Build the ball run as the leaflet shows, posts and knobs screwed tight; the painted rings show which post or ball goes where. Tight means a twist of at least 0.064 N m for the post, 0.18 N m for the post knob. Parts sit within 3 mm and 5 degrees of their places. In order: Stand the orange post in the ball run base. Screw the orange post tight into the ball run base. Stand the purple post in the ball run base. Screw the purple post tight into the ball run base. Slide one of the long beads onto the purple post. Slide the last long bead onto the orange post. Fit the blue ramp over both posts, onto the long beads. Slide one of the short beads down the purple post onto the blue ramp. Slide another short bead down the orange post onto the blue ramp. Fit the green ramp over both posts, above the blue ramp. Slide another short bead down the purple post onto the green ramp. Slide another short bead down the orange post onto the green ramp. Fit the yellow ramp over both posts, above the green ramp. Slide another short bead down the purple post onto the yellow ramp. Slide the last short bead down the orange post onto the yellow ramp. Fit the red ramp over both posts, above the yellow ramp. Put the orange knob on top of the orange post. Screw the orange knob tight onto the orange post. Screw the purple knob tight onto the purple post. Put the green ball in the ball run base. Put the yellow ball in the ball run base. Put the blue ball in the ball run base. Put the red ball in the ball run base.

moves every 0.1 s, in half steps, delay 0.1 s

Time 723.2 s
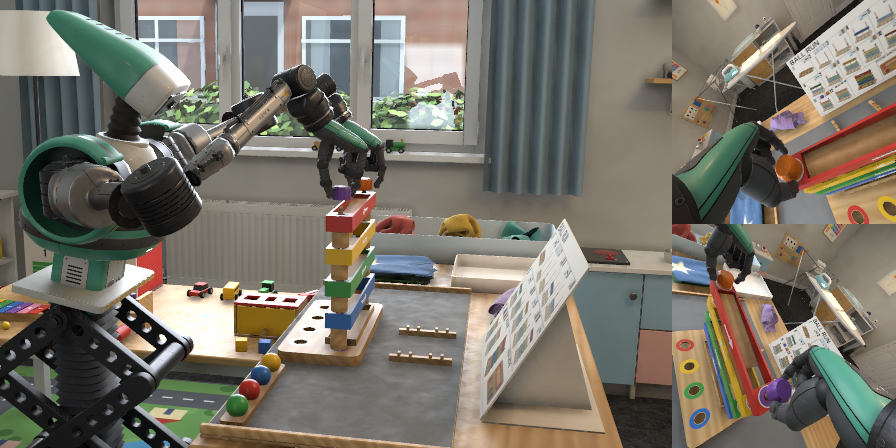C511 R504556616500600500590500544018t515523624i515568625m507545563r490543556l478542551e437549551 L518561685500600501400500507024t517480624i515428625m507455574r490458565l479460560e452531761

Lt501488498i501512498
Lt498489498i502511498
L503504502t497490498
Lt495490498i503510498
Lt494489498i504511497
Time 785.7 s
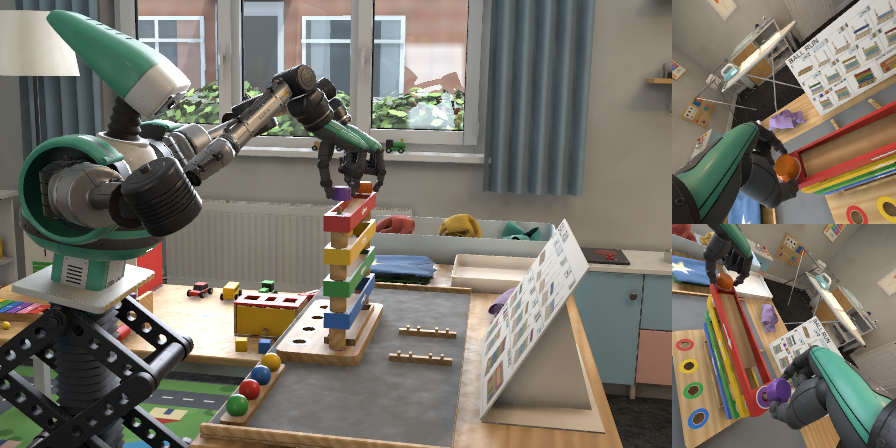C511 R504556616500600500590500544018t515523624i515568626m507545563r490543556l478542551e437549551 L518563685500600501400500507021t515479624i516430625m507455570r490458562l478459556e452532762

Lt498485497i502515497
Lt497485497i503515496
Lt496484497i504515496
Lt496483497i505515496
Lt495482497i505516496
Lt496481497i504517496
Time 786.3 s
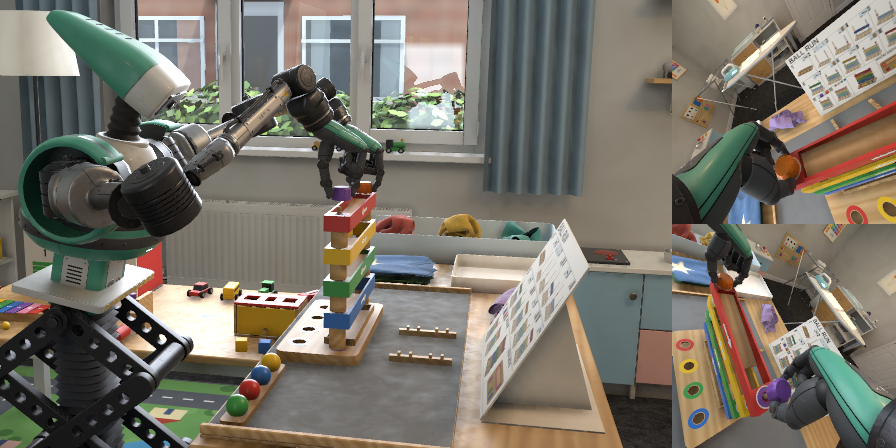C511 R504556616500600500590500544018t515523624i515568626m507545563r490543556l478542551e437549551 L518563685500600501400500507016t511475624i521433626m507455570r490458562l478459556e452532762

Lt496480497i502518495
Li500517495
Lt499481497
Lt490497499i504499501
Lt488500498i504495501
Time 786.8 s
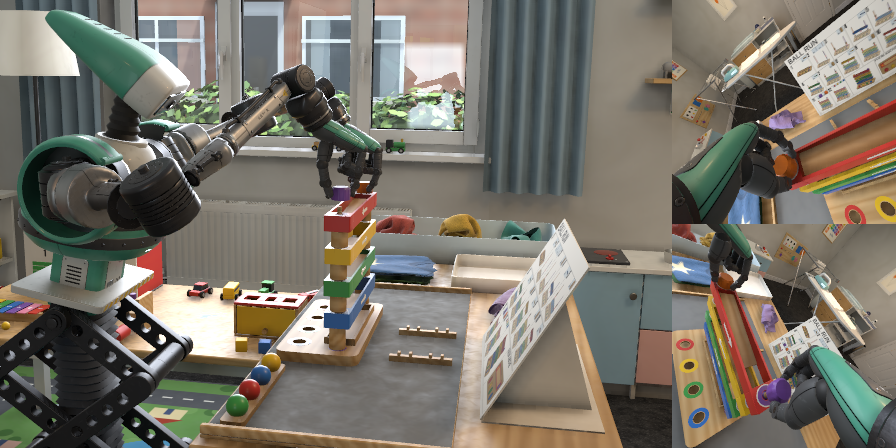C511 R504555616500600500590500544018t515523624i515568626m507545563r490543556l478542551e437549551 L517563684500600501400500507009t505472625i530441624m507455570r490458562l478459556e452531761

Lt492503499i504494501
Lt502505499i498492500
Lt512509500i490491500
Lt517509500i483492500
Lt515505500i485496500
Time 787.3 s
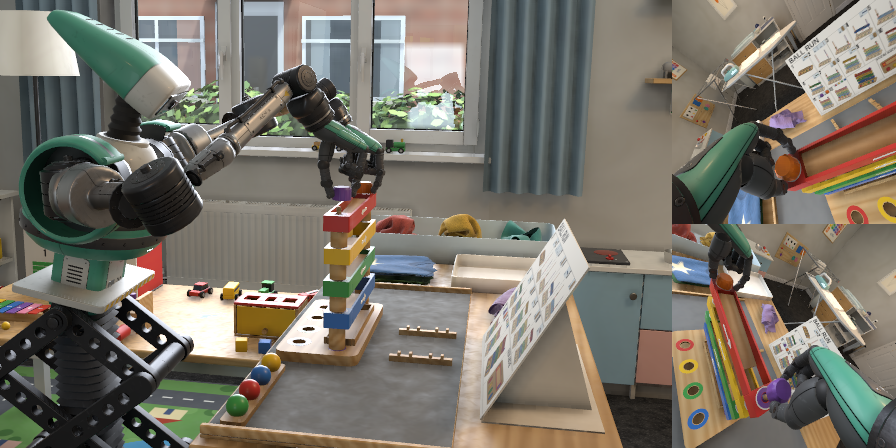C511 R504556616500600500590500544018t515523624i515568626m507545563r490543556l478542551e437549551 L518563685500600501400500507020t503478624i527430626m507455570r490458562l478459556e452532762

Lt509497499i492504499
Lt504488498i498512498
Lt502483497i501516497
Lt498485497i502515497
Li503515496
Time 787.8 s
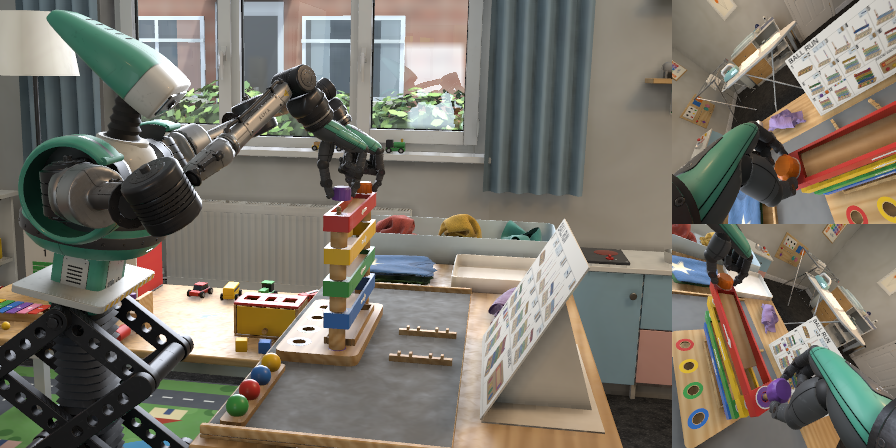C511 R504556616500600500590500544018t515523624i515568626m507545563r490543556l478542551e437549551 L518563685500600501400500507018t514477624i515432625m507455570r490458562l478459556e452532762

Lt497485497i504515496
Lt496484497i504515496
Lt495483497i504516496
Lt495482497i504517496
Lt496481497i504517495
Lt497480497i502518495
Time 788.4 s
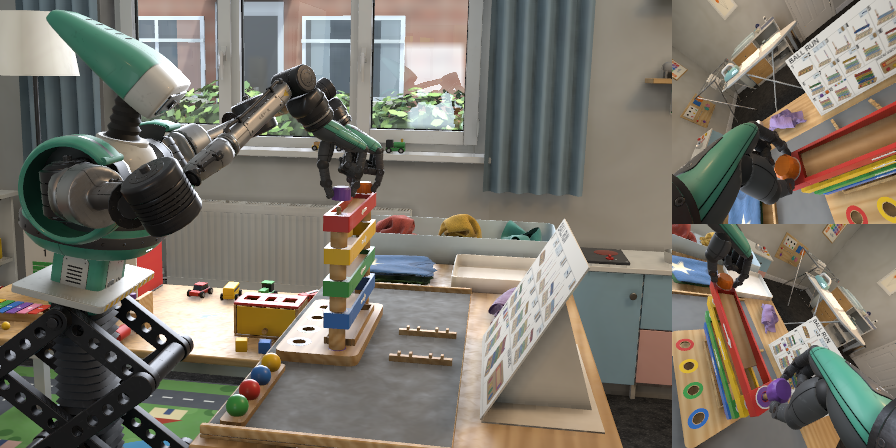C511 R504556616500600500590500544018t515523624i515568626m507545563r490543556l478542551e437549551 L518563685500600501400500506016t509475625i523433626m507455570r490458562l478459556e452532762

Lt499480497i499516496
Lt491496499i504500501
Lt489499499i504496501
Lt490501499i504494501
Lt499503499i500493500
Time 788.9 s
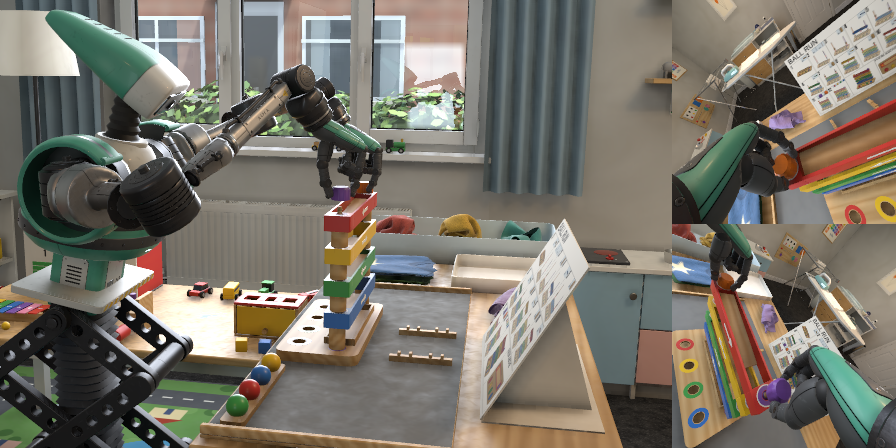C511 R504556616500600500590500544018t515523624i515568626m507545563r490543556l478542551e437549551 L517563684500600501400500507010t498472625i532439625m507455570r490458562l478459556e452532761

Lt509507500i493492500
Lt516509500i485491500
Lt517507500i484494500
L503504502t511501499i489501499
Lt506492498i496510498
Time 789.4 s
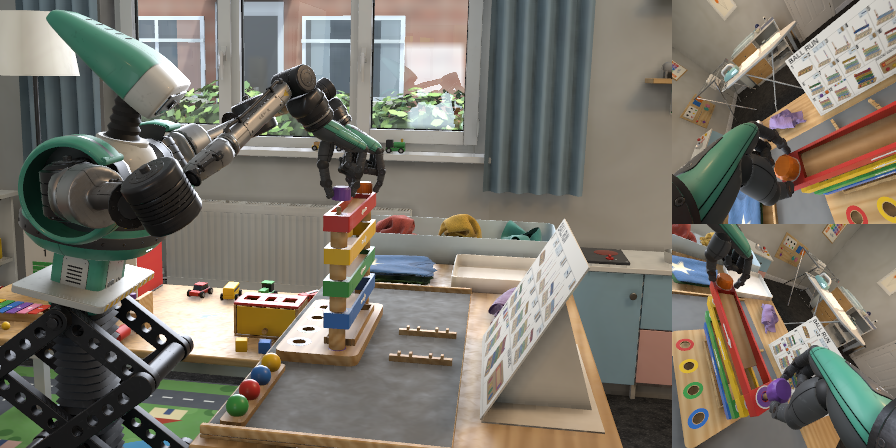C511 R504555616500600500590500544018t515523624i515568626m507545563r490543556l478542551e437549551 L518563685500600501400500507024t510480625i520427626m507455570r490458562l478459556e452532762

Lt502485497i500516497
Lt498484497i502516497
hold
Lt498485497i504514496
Lt497484497i504515496
Lt496483497i505516496
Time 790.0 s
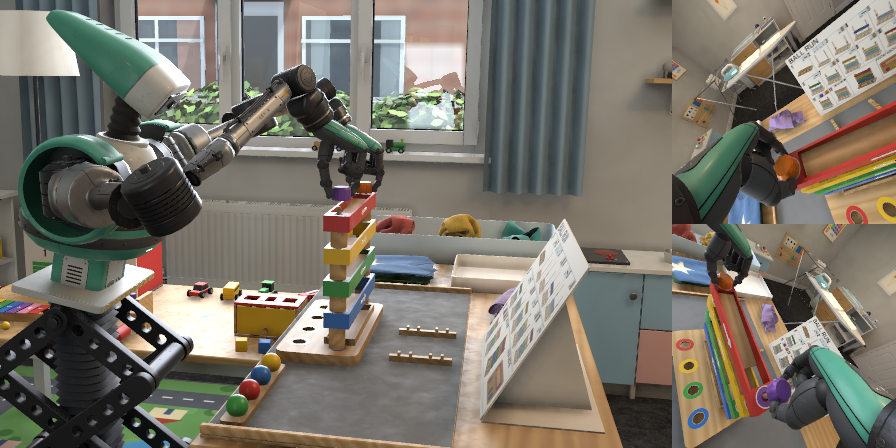C511 R504556616500600500590500544018t515523624i515568626m507545563r490543556l478542551e437549551 L518563685500600501400500507018t513476624i518432625m507455570r490458562l478459556e452532762

Lt495482497i504516496
Lt496481497i504517495
Lt496480497i502517495
Lt498480497i500516495
Lt491495499i504501500
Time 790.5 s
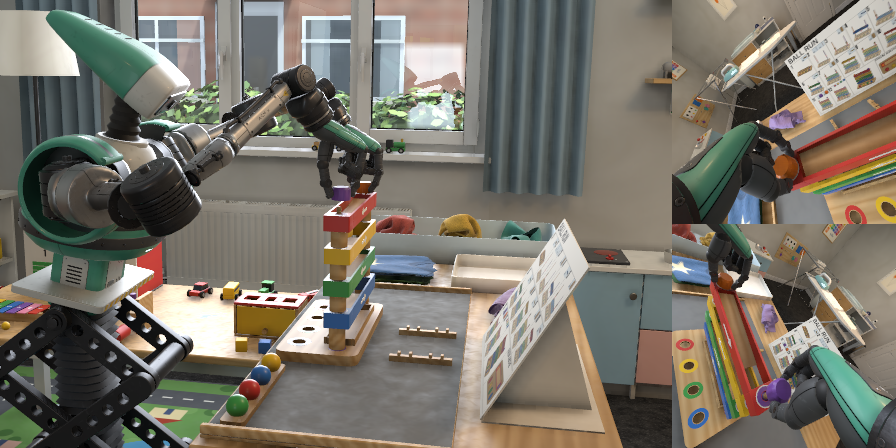C511 R504555616500600500590500544018t515523624i515568626m507545563r490543556l478542551e437549551 L517563684500600501400500507012t506473625i528438625m507455570r490458562l478459556e452532761

Lt490498499i505498501
Lt490500499i504495501
Lt497501499i502495500
Lt505506500i495493500
Lt513509500i487491500
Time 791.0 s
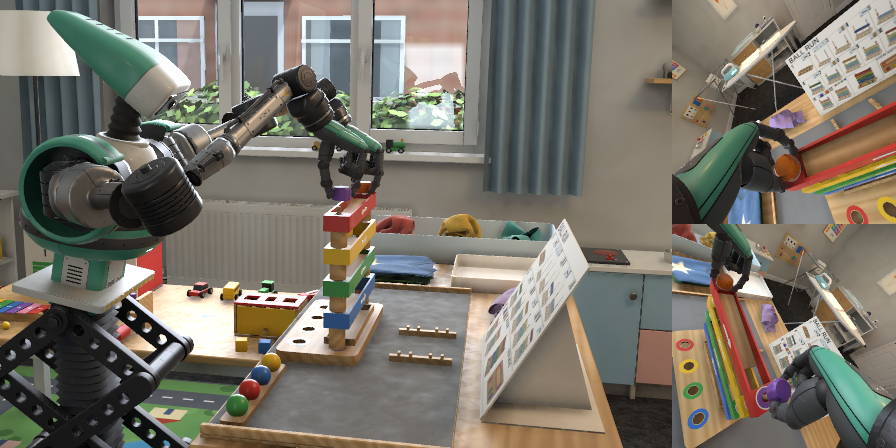C511 R505556616500600500590500544018t515523624i515568626m507545563r490543556l478542551e437549551 L518563685500600500400500507012t495472624i534435625m507455570r490458562l478459556e452532762

Lt517509499i483492500
L503504502t514504499i487497500
Lt508495499i494506499
Lt504486498i499514498
Lt502483497i501517497
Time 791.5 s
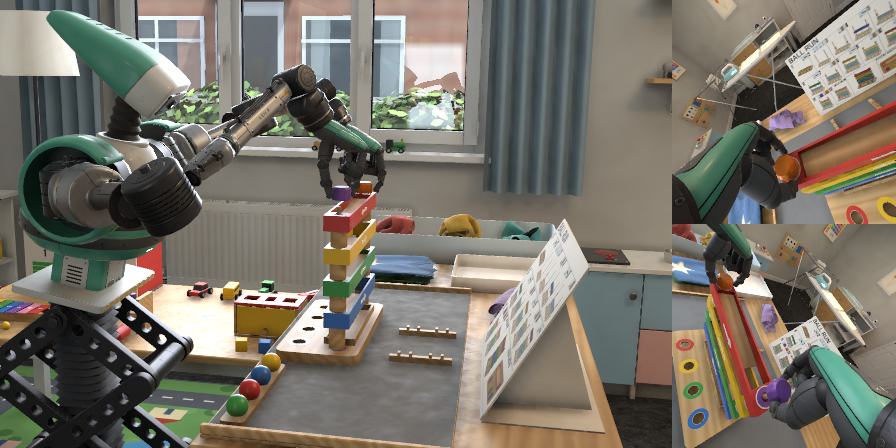C511 R504556616500600500590500544018t515523624i515568626m507545563r490543556l478542551e437549551 L518563685500600501400500507020t514478624i516431625m507455570r490458562l478459556e452532762

Lt498485497i502515497
hold
Lt497484497i504515496
Lt496483497i505515496
Lt495482497i505516496
Lt496481497i504517495
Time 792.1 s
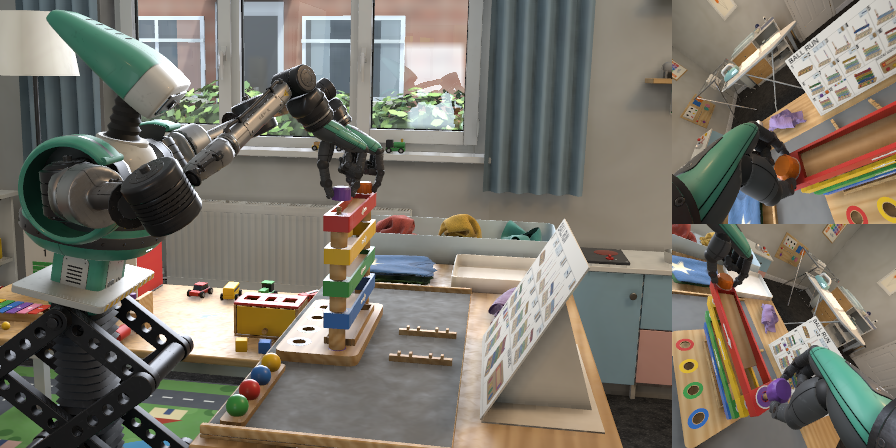C511 R504556616500600500590500544018t515523624i515568626m507545563r490543556l478542551e437549551 L518563685500600501400500507017t511476624i520433626m507455570r490458562l478459556e452532762

Lt496480497i502517495
Lt497480497i500518495
Lt498480497i498515496
Lt491496499i505500501
Lt489499499i505496501
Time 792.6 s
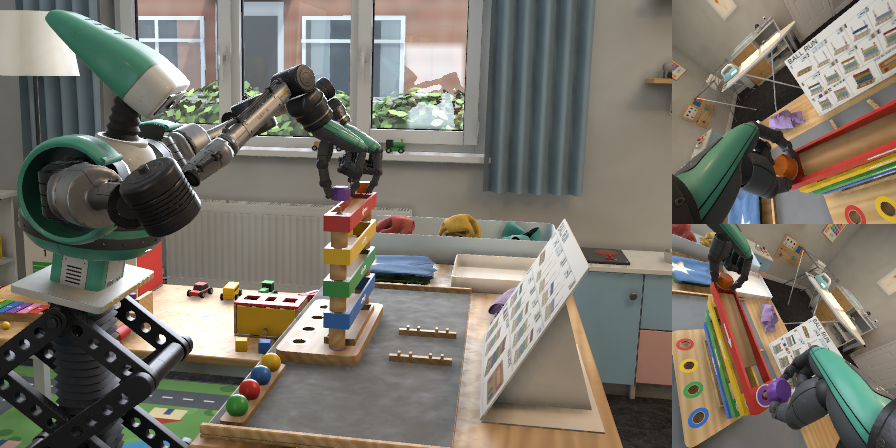C511 R504555616500600500590500544018t515523624i515568626m507545563r490543556l478542551e437549551 L517563684500600501400500507010t504472626i530441625m507455570r490458562l478459556e452532761

Lt491500498i504495500
Lt501504499i499493500
Lt510508500i491491500
Lt517509500i484491500
Lt516507500i484494500
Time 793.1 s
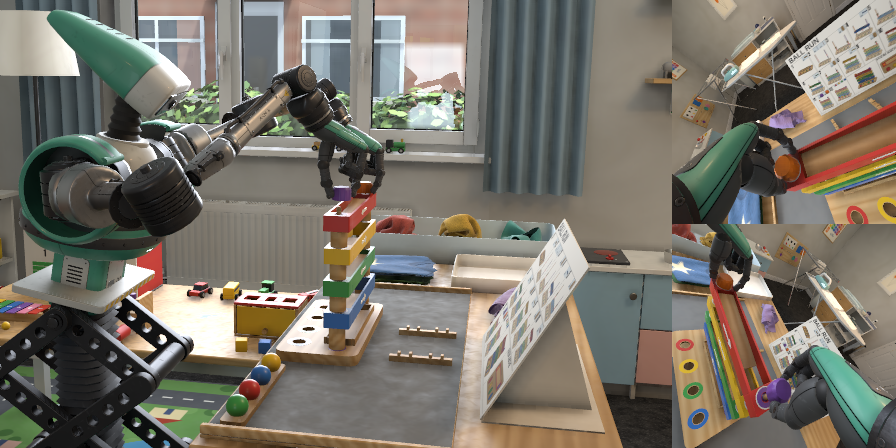C511 R504556616500600500590500544018t515523624i515568626m507545563r490543556l478542551e437549551 L518563685500600501400500507019t502477625i528430625m507455570r490458562l479459556e452532762

Lt510499499i491502499
Lt505489498i497511498
Lt502483497i501517497
Rt502509498 Lt498484497i502515497
hold
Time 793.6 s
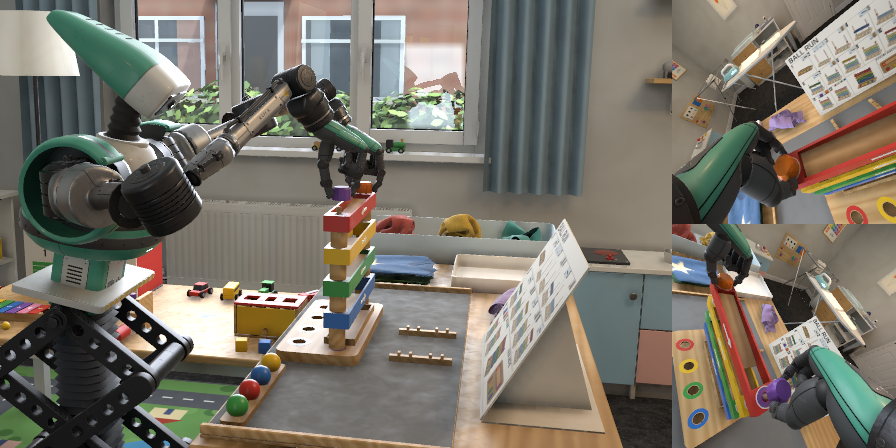C511 R504556616500600500590500544018t515523624i515568626m507545563r490543556l478542551e437549551 L518563685500600501400500507019t514477624i515432625m507455570r490458562l479459556e452532762

Lt497485497i503515496
Lt497484497i505515496
Lt496483497i506516496
Lt496482497i505516496
Lt496481497i503517496
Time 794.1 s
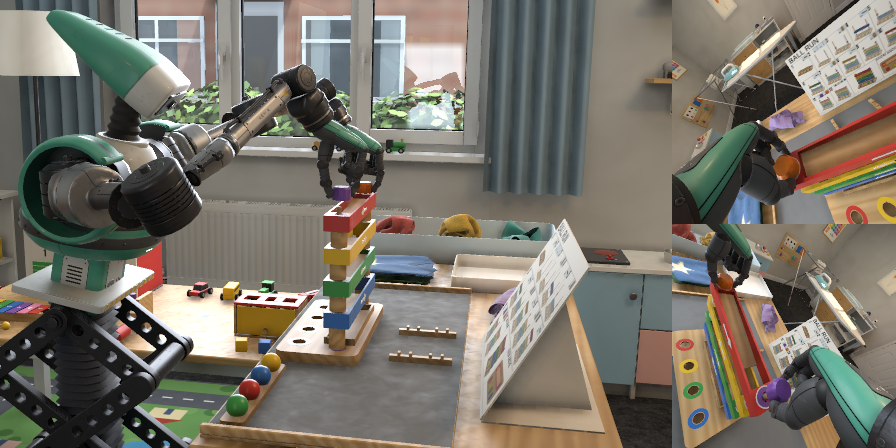C511 R504556616500600500590500544018t516523624i515568626m507545563r490543556l478542551e437549551 L518563685500600501400500507017t511476624i521433625m507455570r490458562l479459556e452532762

Rt500508499 Lt496480497i501517496
Lt498480497i499515496
Lt491495499i504500500
Lt489498498i504497500
Lt490500499i504495501
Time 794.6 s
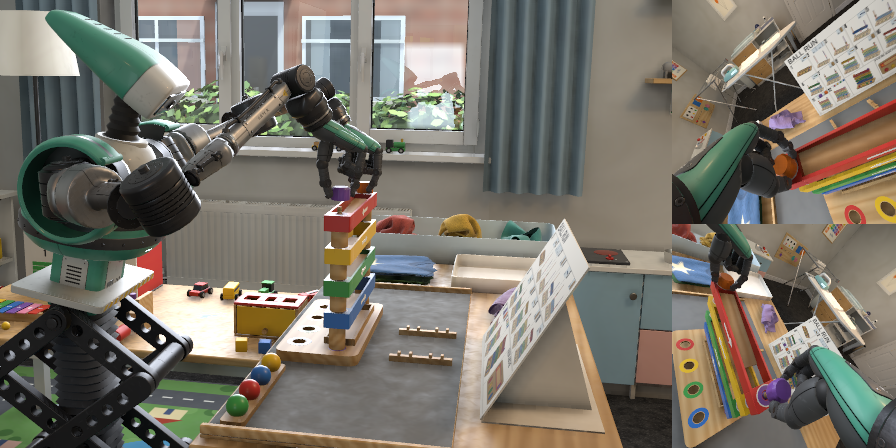C511 R504555616500600500590500544018t516523625i515568626m507545563r490543556l478542551e437549551 L517563684500600501400500507009t503472626i531441625m507455570r490458562l479459556e452532761

Lt497502499i501494500
Lt507507500i494492500
L502504501t515509500i486491500
Lt518508500i484493500
Lt512502500i488499500
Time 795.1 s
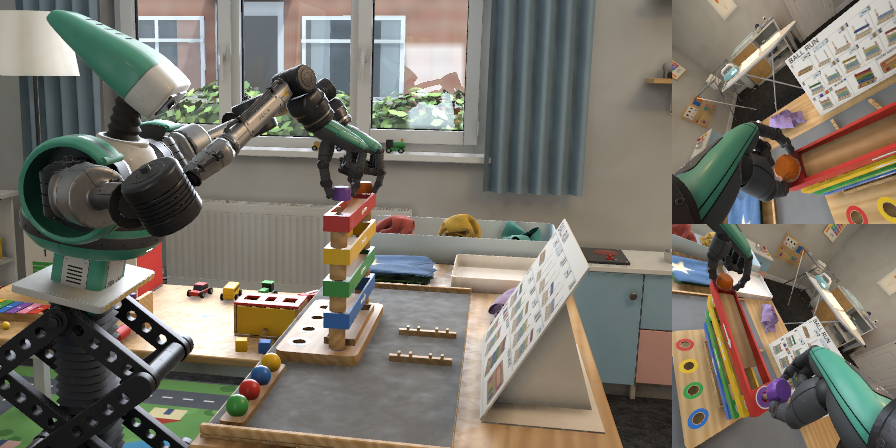C511 R504556616500600500590500544018t516523625i515568626m507545563r490543556l478542551e437549551 L518563685500600501400500507022t506479624i524428625m507455570r490458562l479459556e452532762

Lt507493499i495507499
Lt503485497i500515497
Lt502483497i501516497
Lt498485497i502515497
Lt497485497i503515497
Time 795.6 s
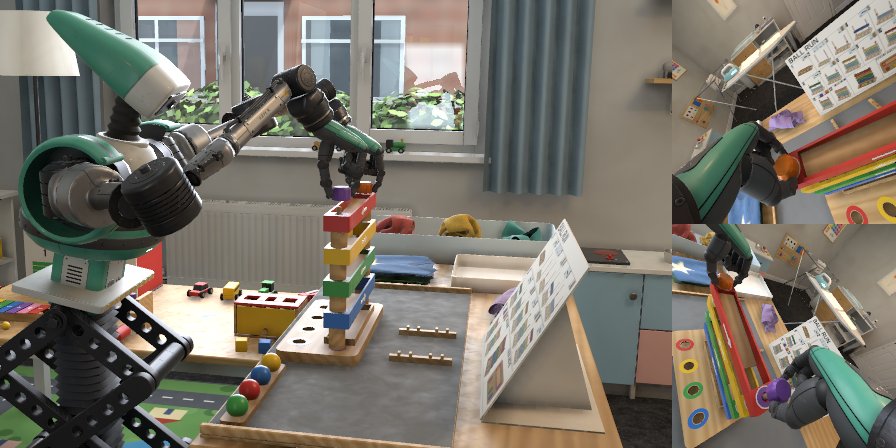C511 R504556616500600500590500544018t516523625i515568626m507545563r490543556l478542551e437549551 L518563685500600500400500507018t514477624i515432625m507455570r490458562l479459556e452532762

Lt497484497i505515496
Lt496483496i505516495
Rt499509498 Lt496482496i505516495
Lt495481497i503517496
Lt496480498i502517496
Rt501509498i501491498 Lt497481498i500515496
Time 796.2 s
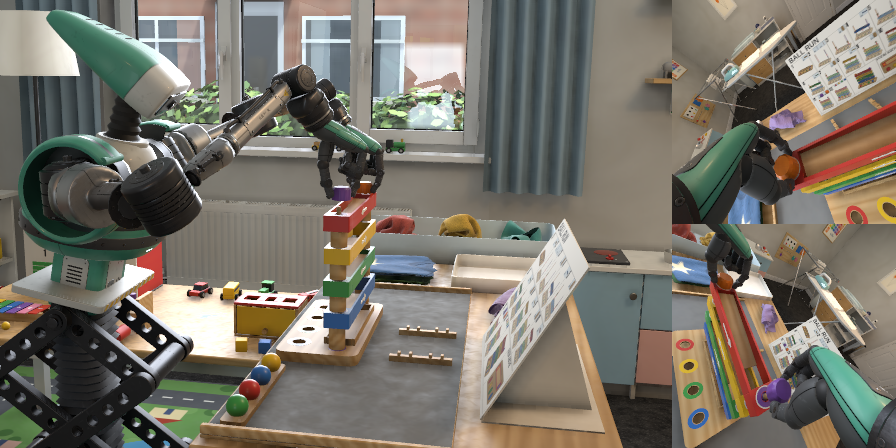C511 R504556616500600500590500544016t515525624i516566625m507545563r490543556l478542551e437549551 L517563684500600500400500507011t507473624i526438625m507455570r490458562l479459556e452532761

Li498513496
Lt491498499i505498501
Lt489500498i505495501
Lt492501498i504494500
Lt502505499i497492500
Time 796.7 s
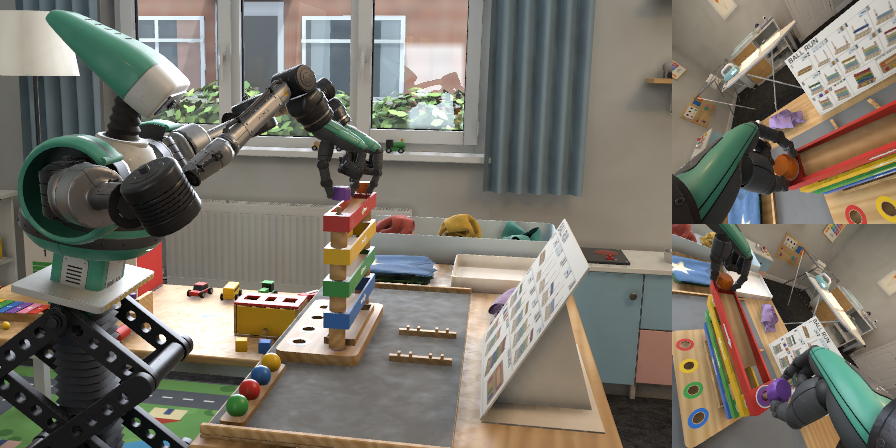C511 R504556616500600500590500544016t515525624i515567625m507545563r490543556l478542551e437549551 L517563685500600501400500506010t497472625i533439625m507455570r490458562l479459556e452532762

Lt512509500i490490500
Lt517509500i484491500
Lt515505500i486496500
Lt509497499i492504499
Lt504488498i498513498
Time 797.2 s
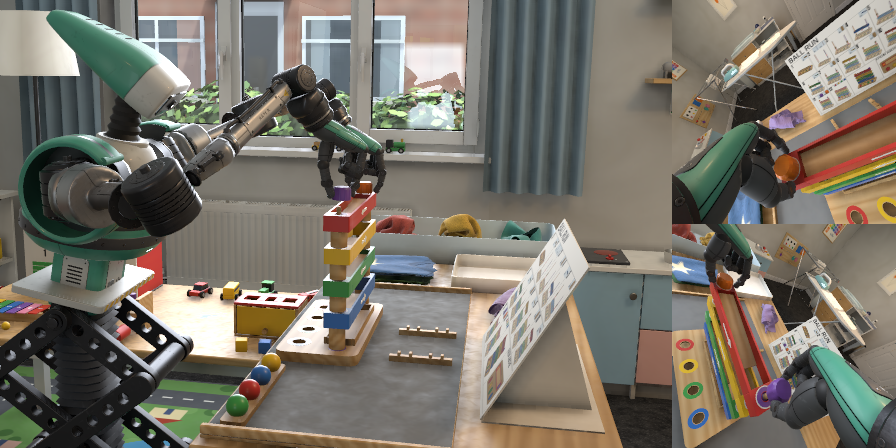C511 R504556616500600500590500544016t515525624i515567625m507545563r490543556l478542551e437549551 L518563685500600501400500507025t513481624i517427625m507455570r490458562l479459556e452532762

Lt502483497i501517497
Lt498485497i502515497
Lt498485497
Lt497485497i503515496
Lt497484497i505515496
Lt496483497i505516496
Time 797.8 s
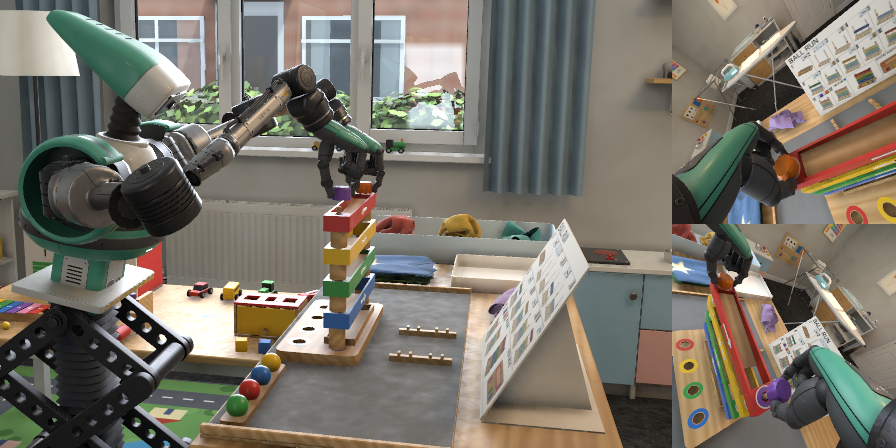C511 R504556616500600500590500544016t515525624i515567625m507545563r490543556l478542551e437549551 L518563685500600501400500507018t512476624i517432625m507455570r490458562l479459556e452532762

Lt496482497i504516496
Lt496481497i503517495
Lt497481497
Lt498481497i499517496
Lt492497499i503500500
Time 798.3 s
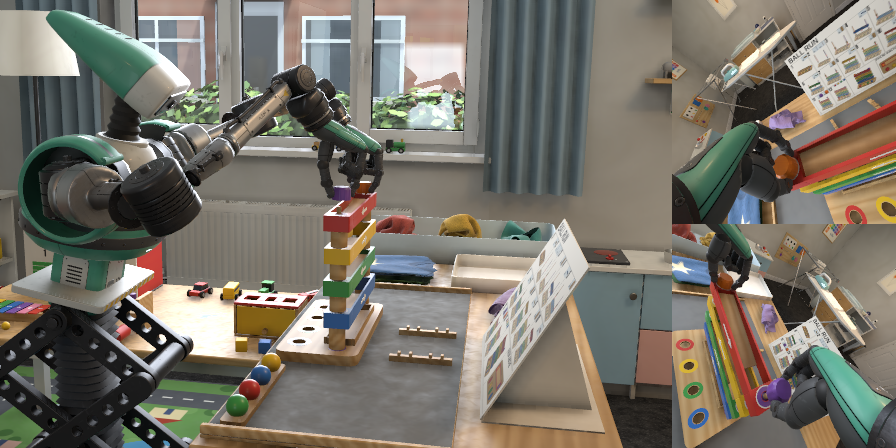C511 R504555616500600500590500544016t515525624i515567625m507545563r490543556l478542551e437549551 L517563684500600501400500507011t505473625i528438625m507455570r490458562l479459556e452532761

Lt491500499i505496501
Lt492501499i505495500
Lt499503499i500494500
Lt508507500i493492500
Lt515507500i486492500
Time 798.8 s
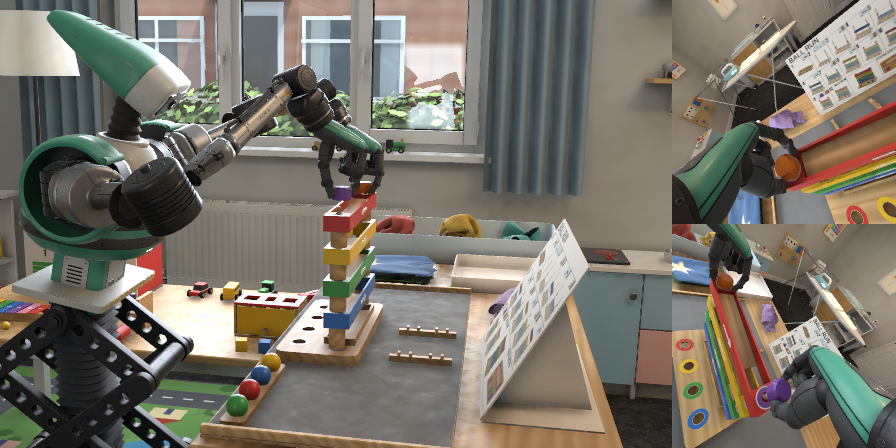C511 R504556616500600500590500544016t515525624i515567625m507545563r490543556l478542551e437549551 L518563685500600500400500507016t497475624i532433625m507455570r490458562l479459556e452532762

Lt516506500i485495500
Lt510499500i490501500
Lt505491499i496509499
Lt502484497i500516497
Rt502508499 Lt498484497i502516497
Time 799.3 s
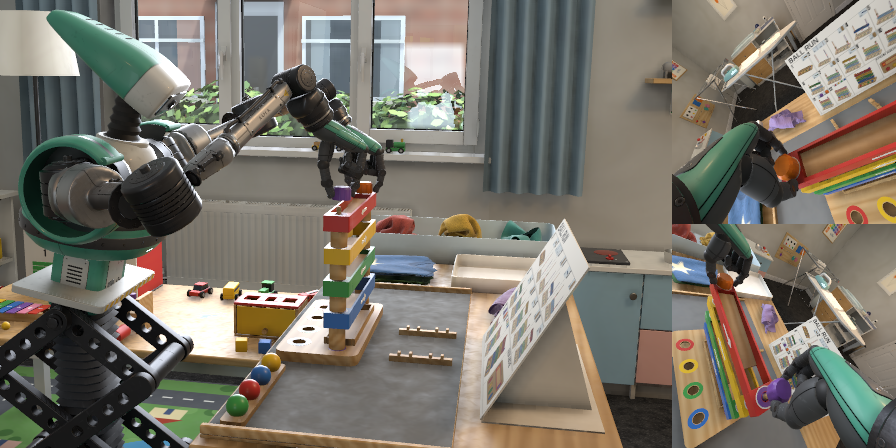C511 R504556616500600500590500544016t515525624i515567625m507545563r490543556l478542551e437549551 L518563685500600501400500507020t514478624i515431625m507455570r490458562l479459556e452532762

hold
hold
Lt499485496i503515496
hold
Lt498485496i504515495
Lt498484497
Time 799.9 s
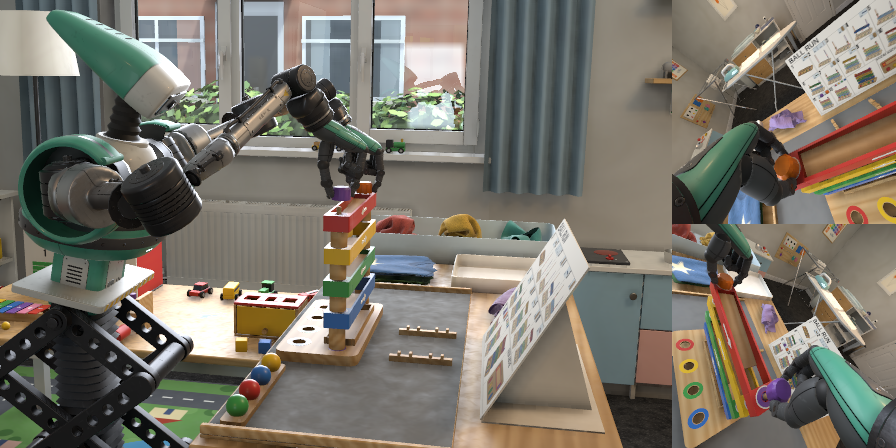C511 R504556616500600500590500544016t516525625i515566625m507545563r490543556l478542551e437549551 L518563685500600501400500507018t513476624i516432625m507455570r490458562l479459556e452532762

Lt497484497i503515496
hold
Lt497500500i502499500
Lt497503500i502497500
Lt497504500i502495500
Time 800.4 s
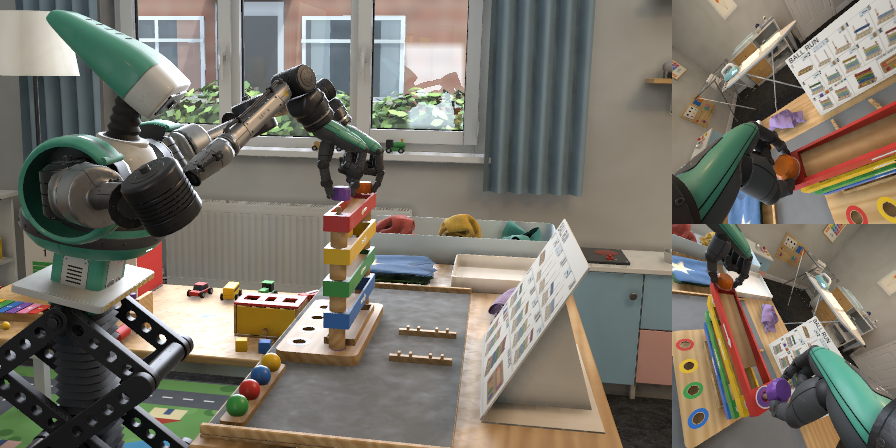C511 R504556616500600500590500544016t516525625i515566625m507545563r490543556l478542551e437549551 L518563685500600501400500506017t509476624i521433625m507455570r490458562l479459556e452532762

Lt499504500i501496500
Lt503503500i498497500
Lt506502500i495498500
Lt507501500i494499500
Lt505499500i495501500
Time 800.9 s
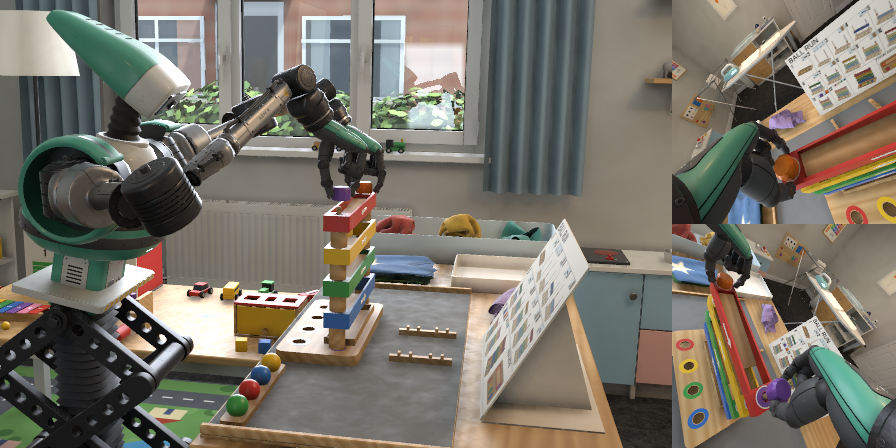C511 R504556616500600500590500544016t516525625i515566625m507545563r490543556l478542551e437549551 L518563685500600501400500507025t510481624i520427625m507455570r490458562l479459556e452532762

Lt503493499i498507499
Lt501486498i500514498
Lt501483497i501517497
Rt500509498 Lt498485497i502515497
L503504502
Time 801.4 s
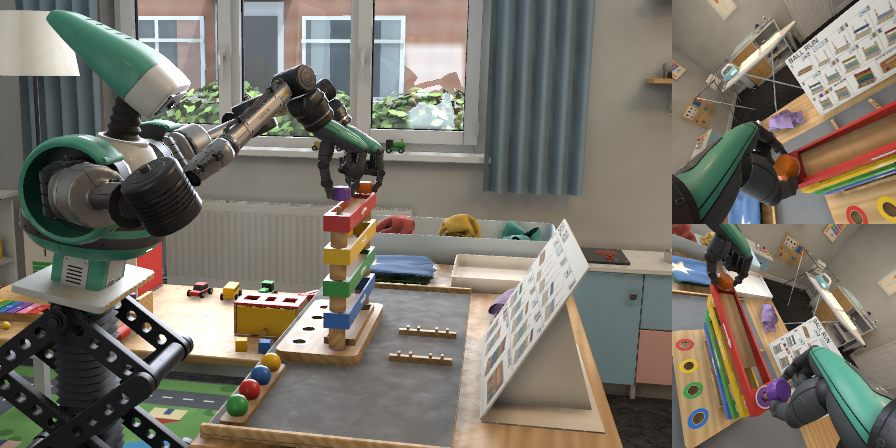C511 R504556616500600500590500544016t516525625i515566625m507545563r490543556l478542551e437549551 L518563685500600500400500507019t515477624i515432625m507455570r490458562l479459556e452532762

hold
Lt498485496
Li502514496
Li503514496
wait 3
Lt502488498i501511497
Lt501497499i501502499
Lt500504500i501495500
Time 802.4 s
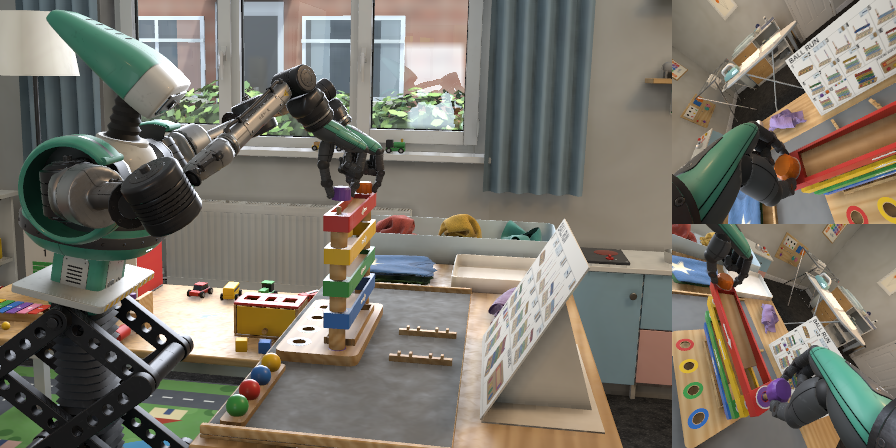C511 R504556616500600500590500544016t516525624i515566625m507545563r490543556l478542551e437549551 L518563685500600501400500507018t513477624i518432625m507455570r490458562l479459556e452532762

Lt499505500i500495500
Lt500504500i499496500
Lt502502500i498498500
Li498499500
Lt499500500i501500500
Lt500500501i500499500m500501502r500500501
Lt501500500i498499500m499501504r500502504l500502503
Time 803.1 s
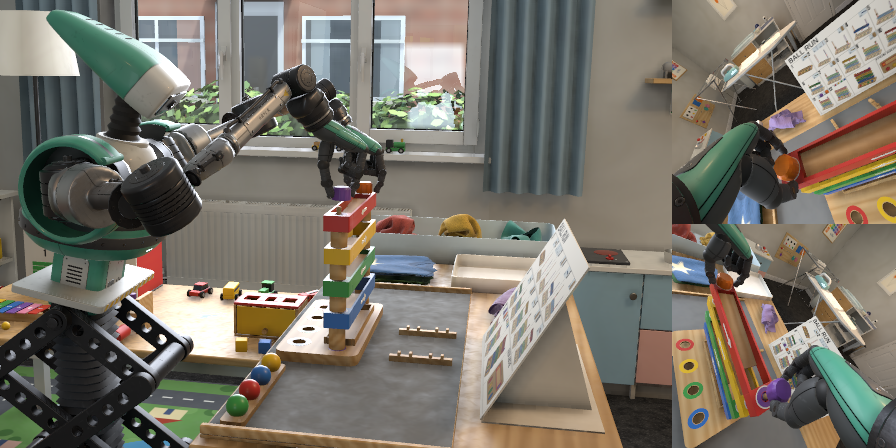C511 R504556616500600500590500544016t516525624i515566625m507545563r490543556l478542551e437549551 L518563685500600501400500507026t513481624i517426625m507456570r490458562l479459556e452532762

Li498499500m499501504
Ll500502503
Lt501500500m500500501
L502502501
L502500501
L502498504
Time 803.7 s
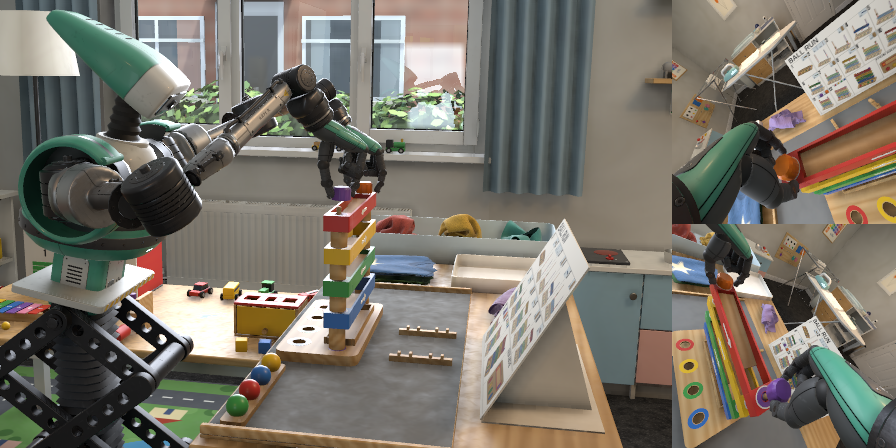C511 R504556616500600500590500544016t516525624i515566625m507545563r490543556l478542551e437549551 L518563685500600501400500507025t515481624i515425625m506457574r490460566l479461559e452532762

hold
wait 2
Lt500497500i500503500
Lt500496500i500504500
Lt500496500i500504500
Lt500496500i500504500
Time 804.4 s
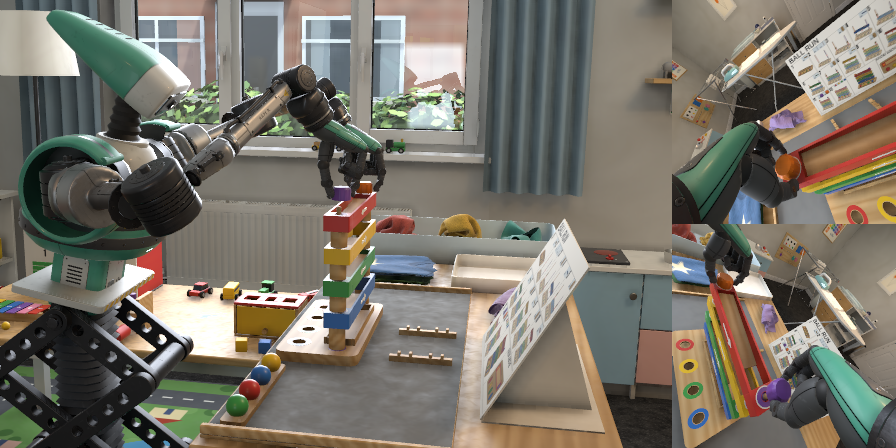C511 R504556616500600500590500544016t516525624i515566625m507545563r490543556l478542551e437549551 L518563685500600501400500507022t515479624i515427625m506457574r490460566l479461559e452532762

Lt500501500i500504500
Lt500499500i500501500
Lt500493499i500506499m500500499r500500499l500499499
Lt501489498i501510498m500500497r500500497l501500497
Lt501492498i501508498l501499497
Lt501491498i501509498m500500497r500500497
Lm500500497r500500497l500500498
Lm500500497l500500498
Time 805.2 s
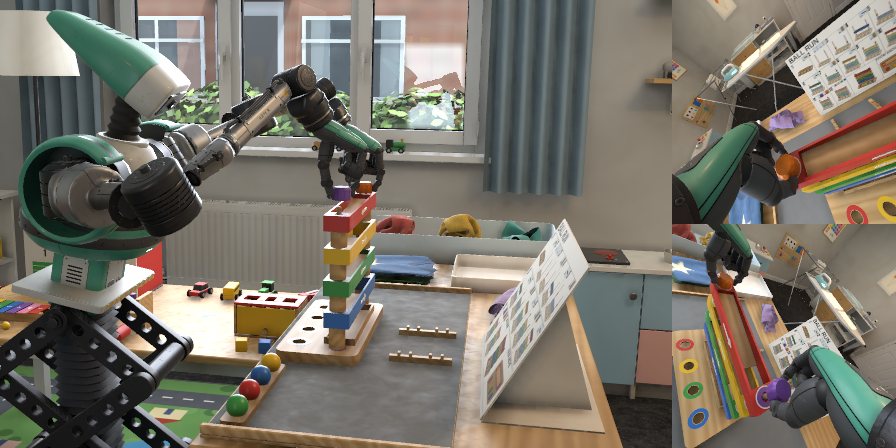C511 R504556616500600500590500544016t516525624i515566625m507545563r490543556l478542551e437549551 L518563685500600501400500507018t515477624i516431625m506456571r490460563l479460556e452532762

Lm500500497r500500497l500500498
hold
Lm500500497r500499497l500499498
hold
Lm500500497r500499498l500499498
hold
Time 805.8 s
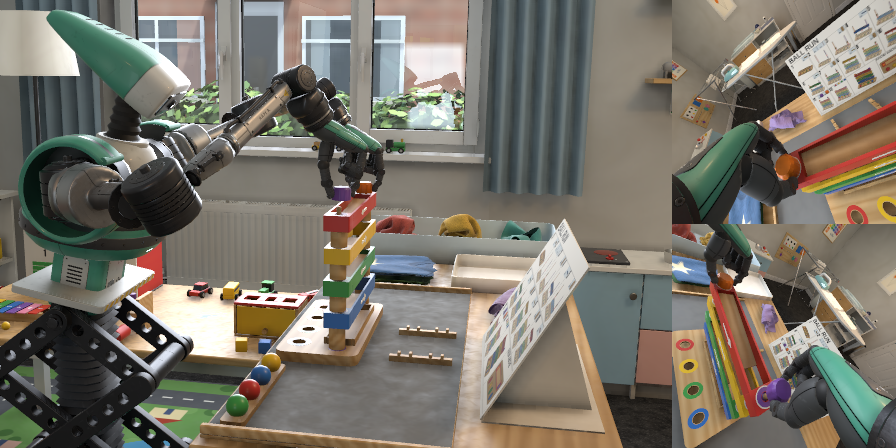C511 R504556616500600500590500544016t516525624i515566625m507545563r490543556l478542551e437549551 L518563685500600501400500507018t515477624i515431625m506456565r490459558l479459553e452532762

hold
Lm500499499r500499499l500499499
hold
hold
Lr500498499
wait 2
Lt501487497i501512497m500500501r500501501l500500501
Lt500501500i500499500m500500502r500501502
Lt500505500i500495500m500500503r500501502l500501502
Lt501505500r500501502
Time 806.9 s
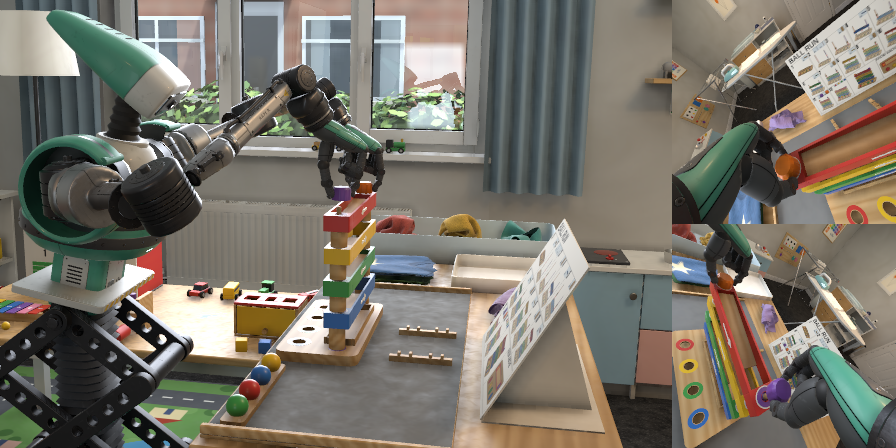C511 R504556616500600500590500544016t516525624i515566625m507545563r490543556l478542551e437549551 L518563685500600501400500507020t515478624i515430625m506455564r490458557l478458552e452532762

Li499497500m500500502r500501502l501501502
Lt502501500m500500502r500500502
Li499500500
Lt501495500i500505500m500500502r500500501l500500501
Lt500487498i501513498r500500501l500500501
Lt500480496i502519496
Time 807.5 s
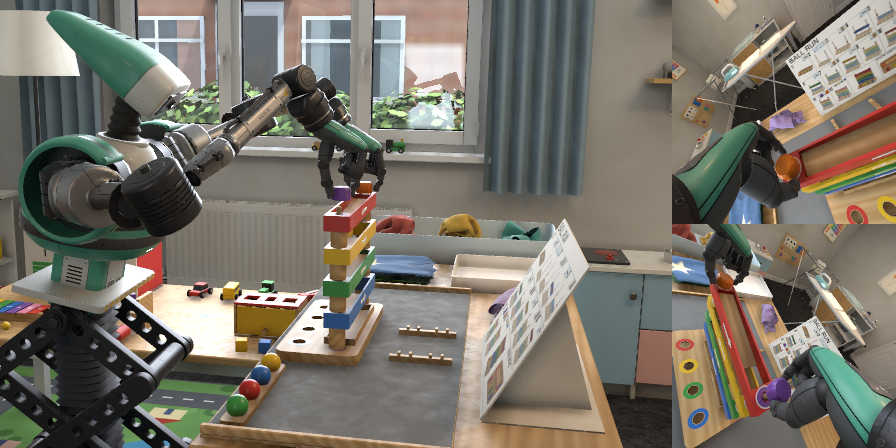C511 R504556616500600500590500544016t516525624i515566625m507545563r490543556l478542551e437549551 L518563685500600501400500507022t517479624i514429625m506456568r490458560l479459554e452532762

Lt496482496i503519496r500500501l500500501
Li503518495m500500501
L503502502t496483496i504518495
Lt496482495i505519494
Lt495480495i505519494
Lt494479496i504519495
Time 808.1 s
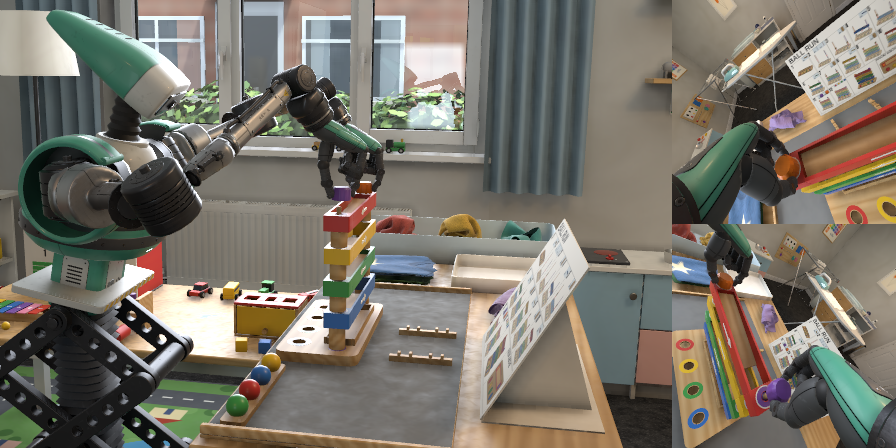C511 R504556616500600500590500544016t516525624i515566625m507545563r490543556l478542551e437549551 L518563685500600501400500507017t514476624i520433625m506456569r490458561l479459555e452532762

Lt494478496i503519494r500500501
Lt495477496i502520494
Lt499477496
Lt491496499i505504500
Lt491499499i505498501
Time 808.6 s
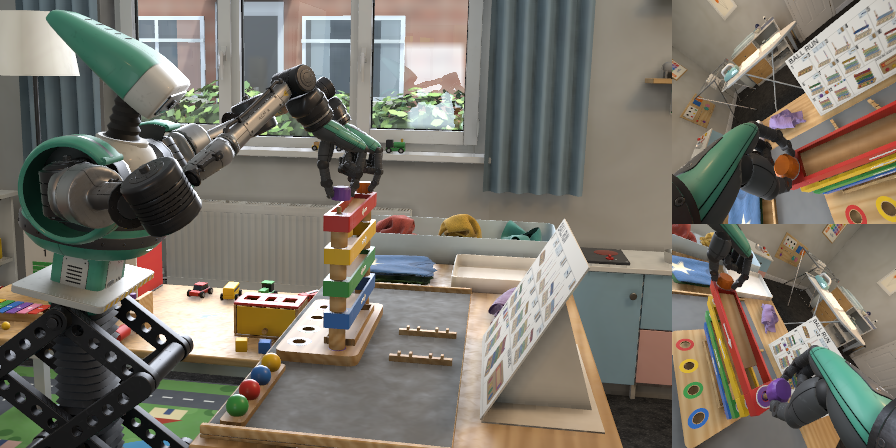C511 R504555616500600500590500544016t516525624i515566625m507545563r490543556l478542551e437549551 L517562684500600501400500507010t505472625i529438625m506456569r490458562l479459555e452532762

Lt491500499i505496501
Rt499509498 Lt498503499i501494500m500500501
Lt507507500i493492500
Lt515508500i485492500
Lt518507500i483494500
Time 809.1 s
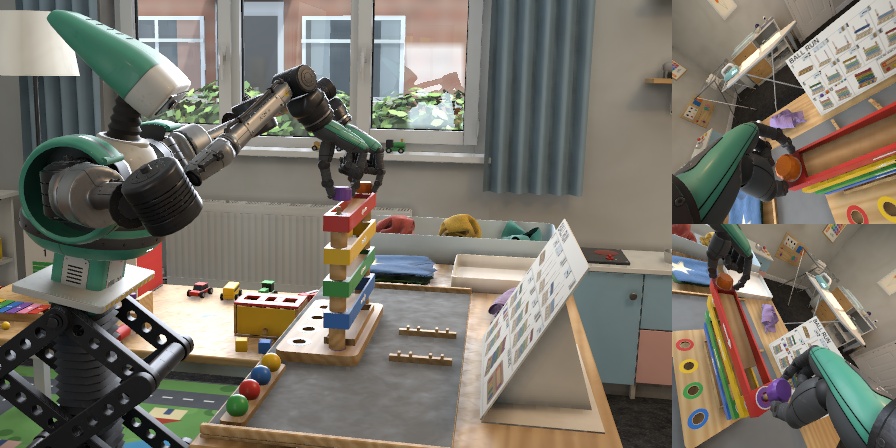C511 R504556616500600500590500544016t514525624i515566625m507545563r490543556l478542551e437549551 L518563685500600501400500507019t501476624i529430626m506456570r490458562l479459555e452532762

Lt513501499i489500499
L503504502t506491498i496509498
Lt502483497i501518497
Lt501481496i502519496
Rt502509498 Lt496483496
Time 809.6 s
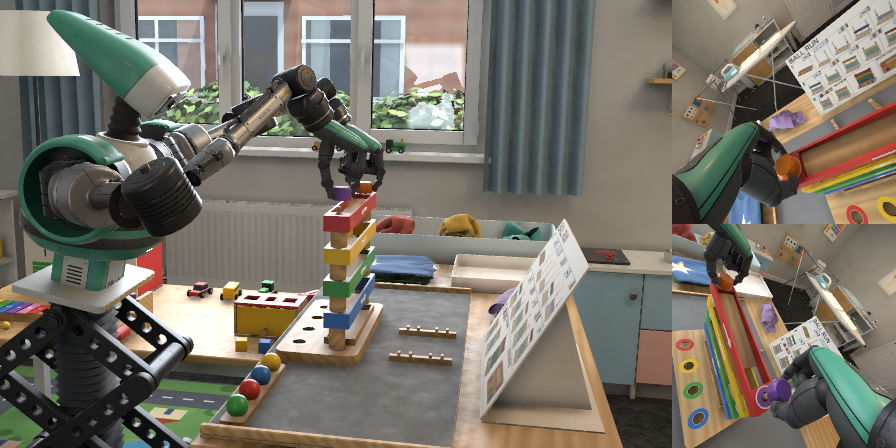C511 R504556616500600500590500544016t514525624i515566625m507545563r490543556l478542551e437549551 L518563685500600501400500507018t517476624i515431625m506456570r490458562l479459555e452532762

Lt496483496i503518495
Lt495482496i504518495
Lt495481496i505519495
Lt495480496i505519495
Lt494479496i504519494
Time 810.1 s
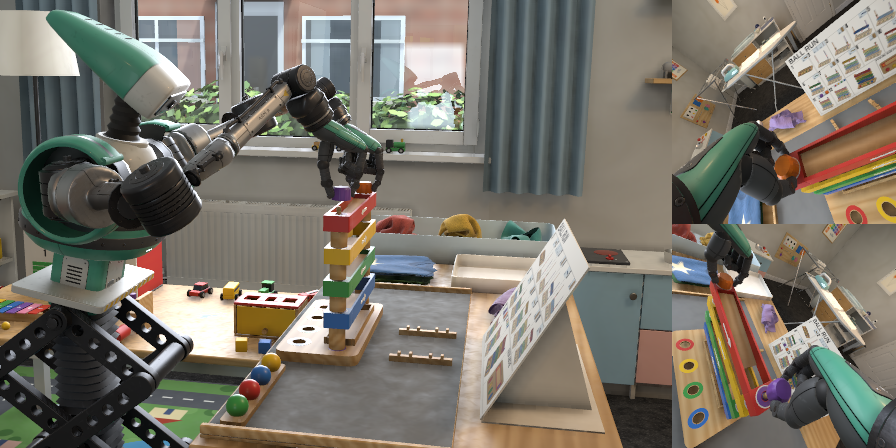C511 R504556616500600500590500544016t515525624i515566625m507545563r490543556l478542551e437549551 L517563684500600500400500507016t513475624i521433626m506456570r490458562l479459555e452532762

Lt494478496i502520494
Lt495477496i500520494
Li498517495
Lt488498499i505497501
Lt486502498i506494501
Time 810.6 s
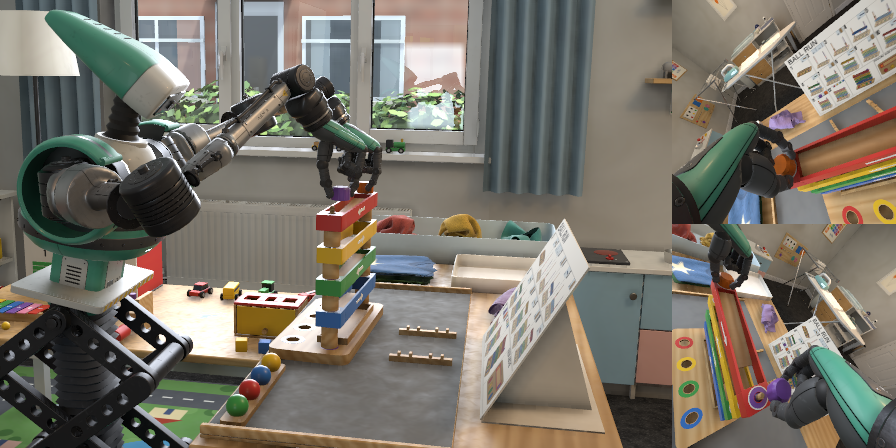C511 R504555616500600500590500544016t515525624i515566625m507545563r490543556l478542551e437549551 L517562684500600501400500507003t506468625i529443624m506456570r490458562l479459555e452531761

Lt490506499i505490502
Lt502505499i497491500
Lt512507500i488491500
Lt518507500i483493500
Lt516503500i486497500
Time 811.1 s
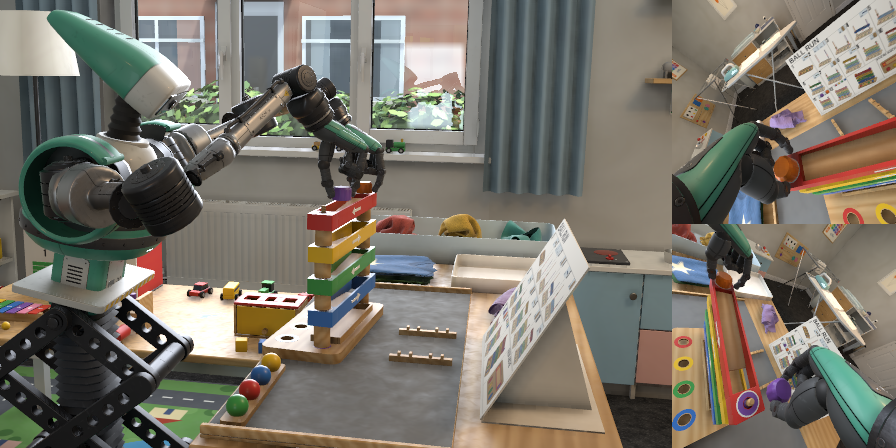C511 R504556616500600500590500544016t515525624i515566625m507545563r490543556l478542551e437549551 L518563685500600501400500507021t504478624i525428625m506456570r490458562l479459555e452532762

Lt509495499i493505499
Lt503486497i499515497
Lt501481496i502519496
Lt497483496i503517496
Lt496484496
